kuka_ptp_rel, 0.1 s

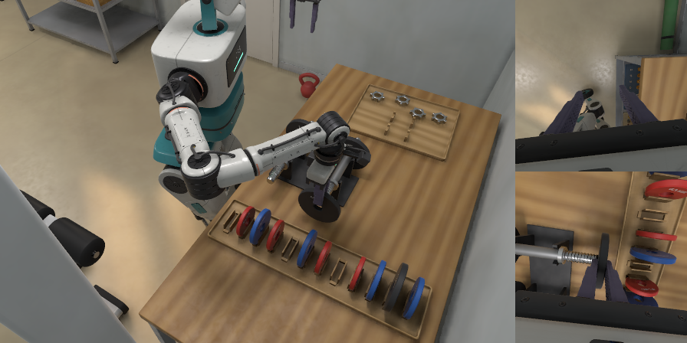R joints 105 59 -97 99 99 -95 56, 464 -323 120, 0 0 -100, -28 -96 0, 15. L joints 108 103 -83 119 -81 113 -82, 270 480 158, 0 0 -100, 98 -17 0, 75. Torso joints 335. Base. Camera 470 -989 988, -17 63 -76, 97 25 -1

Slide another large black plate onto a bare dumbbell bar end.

R: PTP_REL {A1 -0.06, A2 -0.29, A3 0.08, A4 0.16, A5 0.04, A6 0.05, A7 0.45}
R: GRIP(0.0)
